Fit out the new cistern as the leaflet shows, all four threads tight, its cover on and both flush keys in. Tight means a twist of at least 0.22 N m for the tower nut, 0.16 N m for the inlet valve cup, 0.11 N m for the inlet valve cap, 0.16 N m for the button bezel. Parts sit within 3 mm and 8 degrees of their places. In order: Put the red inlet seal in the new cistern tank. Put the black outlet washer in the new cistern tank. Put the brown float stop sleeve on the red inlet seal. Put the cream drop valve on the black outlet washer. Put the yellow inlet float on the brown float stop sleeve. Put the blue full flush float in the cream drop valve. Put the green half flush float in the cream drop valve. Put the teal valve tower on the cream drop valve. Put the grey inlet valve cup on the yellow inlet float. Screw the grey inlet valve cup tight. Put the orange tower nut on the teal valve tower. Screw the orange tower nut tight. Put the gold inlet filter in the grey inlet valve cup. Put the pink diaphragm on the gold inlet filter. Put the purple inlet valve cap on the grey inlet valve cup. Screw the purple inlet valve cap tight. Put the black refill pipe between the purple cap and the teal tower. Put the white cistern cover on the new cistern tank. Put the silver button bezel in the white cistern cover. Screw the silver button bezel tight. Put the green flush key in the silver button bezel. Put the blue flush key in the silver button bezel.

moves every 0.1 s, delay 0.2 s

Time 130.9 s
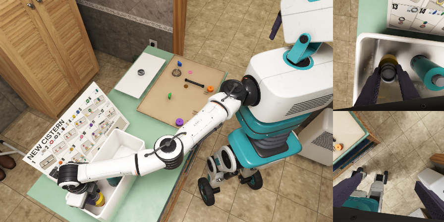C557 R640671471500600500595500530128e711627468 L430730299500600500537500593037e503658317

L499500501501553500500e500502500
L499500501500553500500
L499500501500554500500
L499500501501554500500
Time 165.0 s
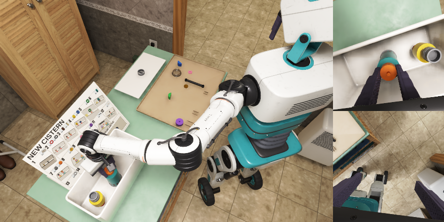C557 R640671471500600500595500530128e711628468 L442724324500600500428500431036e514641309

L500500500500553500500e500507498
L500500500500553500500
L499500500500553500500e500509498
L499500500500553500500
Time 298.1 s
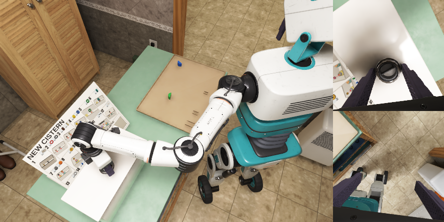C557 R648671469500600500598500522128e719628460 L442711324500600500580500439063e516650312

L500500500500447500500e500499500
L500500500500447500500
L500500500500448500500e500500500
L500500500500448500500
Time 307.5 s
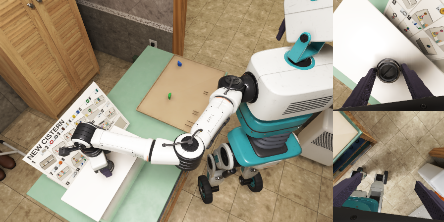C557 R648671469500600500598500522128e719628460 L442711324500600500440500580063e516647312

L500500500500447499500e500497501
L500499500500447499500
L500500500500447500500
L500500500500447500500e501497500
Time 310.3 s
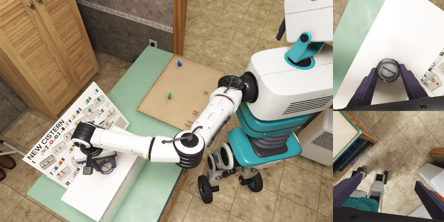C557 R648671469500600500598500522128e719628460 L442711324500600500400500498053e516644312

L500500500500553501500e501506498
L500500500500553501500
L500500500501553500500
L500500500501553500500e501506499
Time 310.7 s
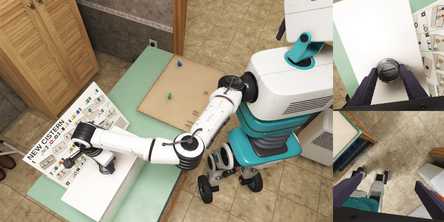C557 R648671469500600500598500522128e719628460 L442711324500600500430500572053e516646312

L500500500501553501500
L500500500501553500500
L500500500501553500500
L500500500501553500500e501505499
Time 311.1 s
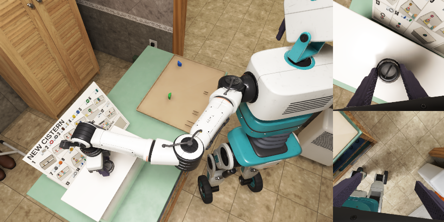C557 R648671469500600500598500522128e719628460 L442711324500600500515500599053e516648312

L500500500501553500500
L500500500501553500500
L500500500501553500500e501506499
L500500500501553500500
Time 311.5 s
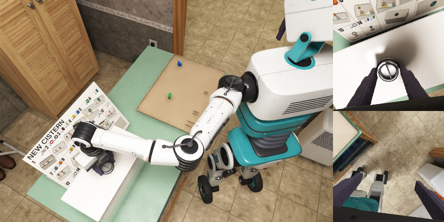C557 R649671469500600500598500522128e719628460 L442711324500600499576501565053e516649312

L500500500501553500500
L500500500501553500500
L500500500500553500500e500503500
L500500500500553500500
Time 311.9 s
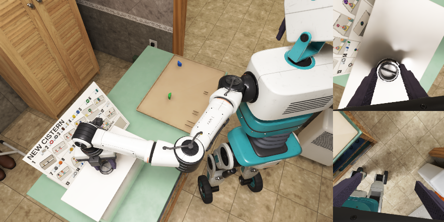C557 R648671469500600500598500522128e719628460 L442711324499600500599501488053e516650311

L500500500500553500500
L500500500500553500500e500501500
L500500500500553500500
L500500500500553500500e500502500
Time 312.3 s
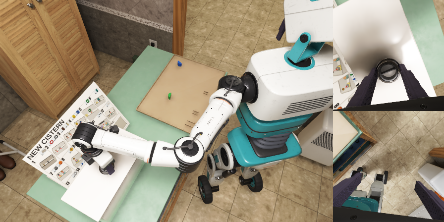C557 R648671469500600500598500522128e719628460 L442711324500600500559500419053e516651312

L500500500500541500500
L500500500500519500500
hold
hold
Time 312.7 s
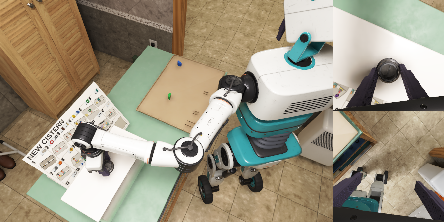C557 R648671469500600500598500522128e719628460 L442711324500600500506500400053e516651312

L500500500500500500514
L500500500500500500510
hold
hold
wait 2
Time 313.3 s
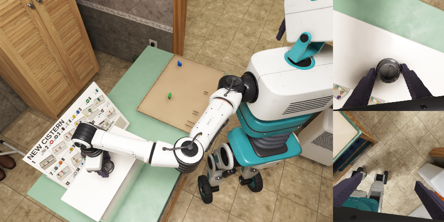C557 R648671469500600500598500522128e719628460 L442711324500600500506500400063e516651312

L500500500500496500500
L500500500500477500500
L500500500500457500500e499502500
L500500500500449500500
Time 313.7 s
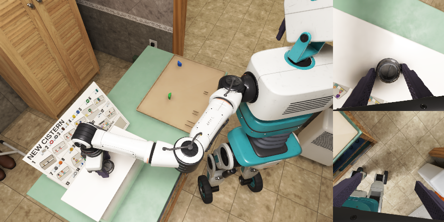C557 R648671469500600500598500522128e719628460 L442711324500600500521500402063e516651312

L500500500500447500500
L500500500500447500500e500499500
L500500500500447500500
L500500500500447500500
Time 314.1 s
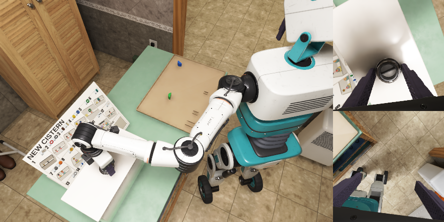C557 R649671469500600500598500521128e719628460 L442711324500600500590500456063e516651312

L500500500500446500500e500499500
L500500500500446500500
L499500500500447500500
L500500500500447500500e500499500
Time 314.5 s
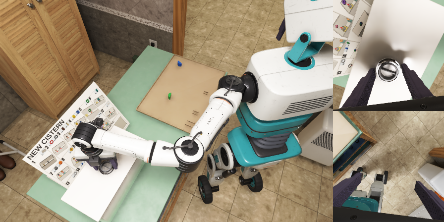C557 R648671469500600500598500522128e719628460 L442711324500600500596500527063e516650312

L500500500500451500500
L500500500500470500500
L500500500500490500500
hold
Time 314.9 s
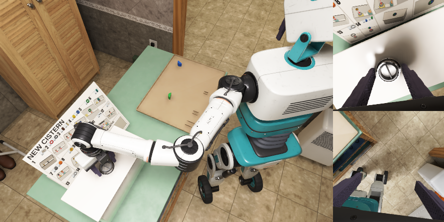C557 R648671469500600500598500522128e719628460 L442711324500600500559500581063e516649312

hold
L500500500500500500460
L500500500500500500460
L500500500500500500460
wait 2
L500500500500500500460
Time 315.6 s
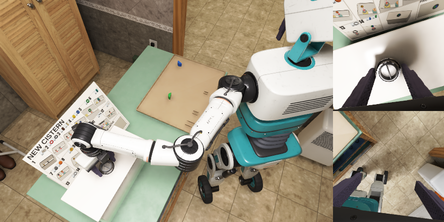C557 R648671469500600500598500522128e719628460 L442711324500600500558500582053e516649312

L500500500500500500490
L500500500500500500490
L500500500500510500490
L500500500500528500500
L500500500500540500500e499504500
L500500500501543500500
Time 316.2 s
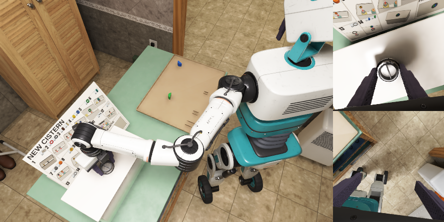C557 R648671469500600500598500522128e719628460 L442711324500600500567500574053e516649312

L500500500501543500500
L500500500500543500500
L500500500500543500500e499504500
L500500500500543500500
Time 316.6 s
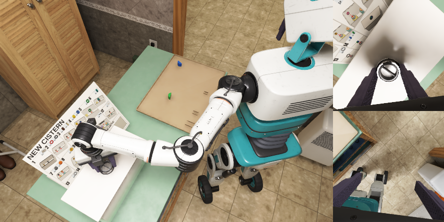C557 R648671469500600500598500522128e719628460 L442711324500600500599500517053e516650312

L500500500500543500500
L500500500500543500500
L500500500500541500500
L500500500501537500500e499504500
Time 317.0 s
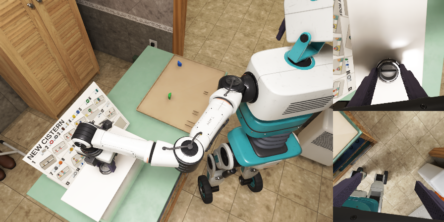C557 R648671469500600500598500522128e719628460 L442712324500600500588500453053e516650312

L500500500501530500500
L500500500500523500500
L500500500500516501500
L500500500500510500500
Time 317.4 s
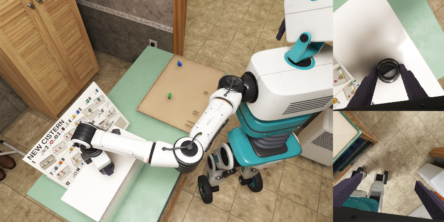C557 R648671469500600500598500522128e719628460 L442712324500600501555500416052e516651312

hold
hold
hold
hold
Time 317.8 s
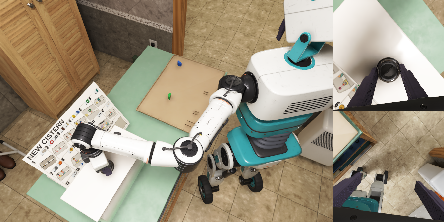C557 R648671469500600500598500522128e719628460 L442712324500600501548500412052e516651312

hold
L501500501
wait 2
L501500500500504500514
L501500500500504500513
hold
L501500500
L501493502500501500500
L503480506500499500500
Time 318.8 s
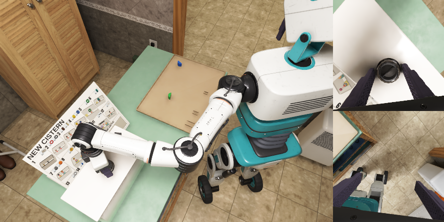C557 R649671469500600500598500522128e719628460 L442712324500600500546500411066e516651312

L509477517500496500500
L518485533500493500500e507497496
L523494544500491500500e506501496
L524501548500490500500e505500497
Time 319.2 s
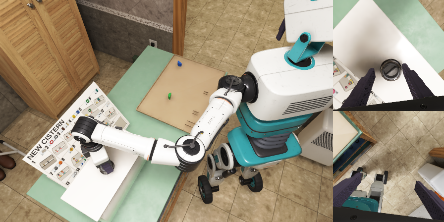C557 R649671469500600500598500522128e719628460 L445704329500600500549500413065e518648311

L525504548500490499500e500500500
L526506548501489499500e496503502
L525507549501489499500
L525507549501490499500
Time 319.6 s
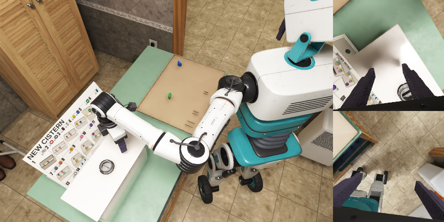C557 R648671469500600500598500522128e719628460 L456704350499600499562500421065e518649310

L525510547501490499500
L524514547501490499500
L524517546501490499500e482502513
L524518545501490500500e479505517
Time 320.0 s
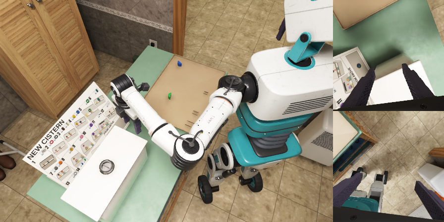C557 R649671469500600500598500522128e719628460 L467708372500600499574500432065e513648314

L524519545501491500500
L523519545501491500500
L523519544500490500500
L523519544500490499500
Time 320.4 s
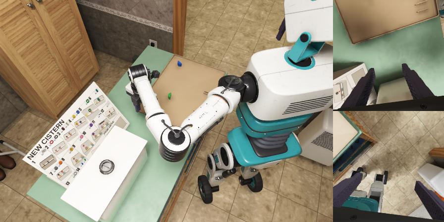C557 R648671469500600500598500522128e719628460 L478717392500600500583500444065e502649323

L524519545501490499500
L524519545501490500500
L523519544501491500500
L523519544501491500500
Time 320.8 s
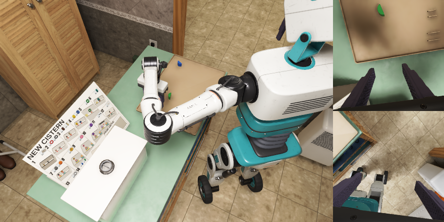C557 R648671469500600500598500522128e719628460 L488725412500600500590500457065e490651340

L523519544500490500500
L522519544500490500500
L520517539501492500500
L516513530501493500500
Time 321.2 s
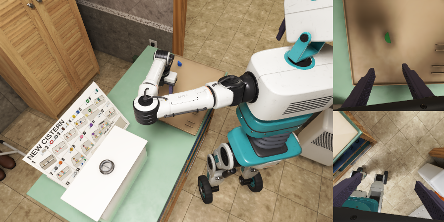C557 R648671469500600500598500522128e719628460 L499734432500600499596500471065e482658363

L510508519
L504503508
L501500501501500501500
hold
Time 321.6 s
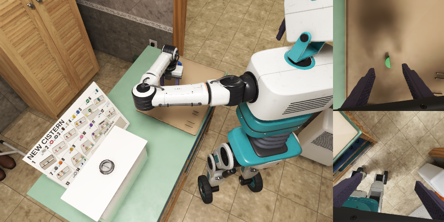C557 R648671469500600500598500522128e719628460 L505739444500600500598500479065e481662373

L500500500
L499506500500500499472
L498516500
L499522501500499500500
